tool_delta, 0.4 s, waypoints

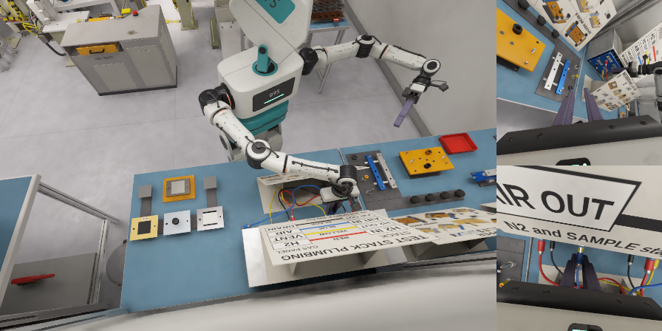R 337 924 269, 8 98 -15, -98 6 -17, 14. L 679 835 649, -40 61 -68, -52 -77 -37, 24. Base. Camera 1060, -1 89 46, 100 1 0

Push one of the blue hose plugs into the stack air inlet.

R508501501500501500486 L500500500 B500500500
